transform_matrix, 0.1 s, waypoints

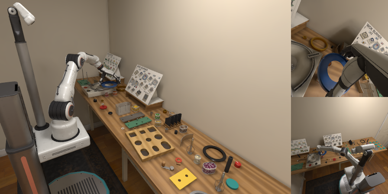R 604 506 155, 4 -2 -100, 98 -19 5, 136, tips 24 -32 167, 35 149 174, 3 148 174, -18 163 164, -40 158 138. Base. Camera -38 -1015 748, 54 73 -41, 82 -57 5
matrix: 0.194 0.980 0.043 0.604 0.981 -0.194 -0.022 0.506 -0.013 0.046 -0.999 0.155; gripper: 0.136; thumb: 0.024 -0.032 0.167; index: 0.035 0.149 0.174; middle: 0.003 0.148 0.174; ring: -0.018 0.163 0.164; little: -0.040 0.158 0.138
base: 0.000 0.000 0.000

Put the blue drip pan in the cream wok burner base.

matrix: 0.123 0.992 0.042 0.602 0.992 -0.122 -0.005 0.534 0.000 0.043 -0.999 0.156; thumb: 0.021 -0.029 0.167; index: 0.035 0.137 0.177; middle: 0.003 0.136 0.175; little: -0.040 0.160 0.137
